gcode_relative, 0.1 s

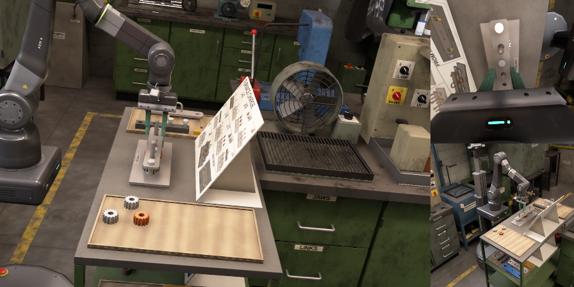R 485 -36 136, 0 -1 -100, -100 -1 0, 35. Base. Camera 540 -1416 737, 9 91 -41, 99 -3 13

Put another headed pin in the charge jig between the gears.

G91 G1 X0.0 Y1.3 Z6.4
